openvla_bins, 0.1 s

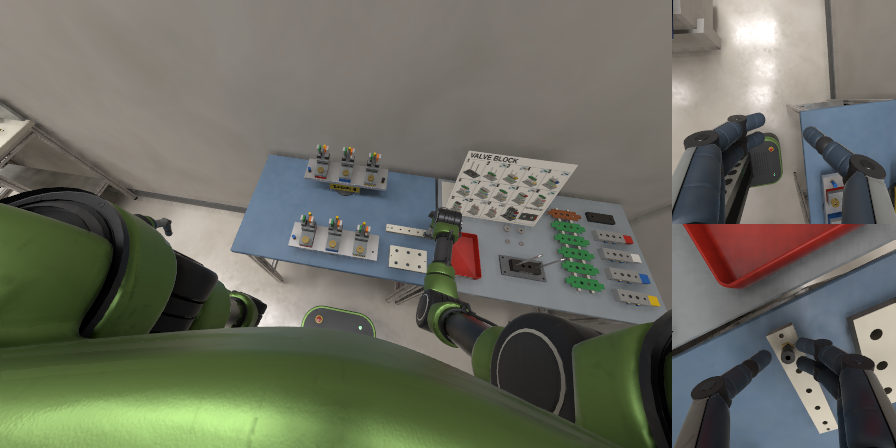R 421 29 1004, 0 44 90, -50 78 -38, 26, tips 0 -22 145, 12 21 146, -12 21 146. L -521 53 669, -21 28 94, 37 -86 34, 41, tips 0 30 145, 12 -29 146, -12 -29 147. Base. Camera 962, 0 -44 -90

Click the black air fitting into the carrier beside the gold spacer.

128 128 128 128 128 128 53 128 128 128 128 128 128 128 128 128 128 128 128 128 128 128 84 128 128 128 128 128 128 128 128 128 128 128 128
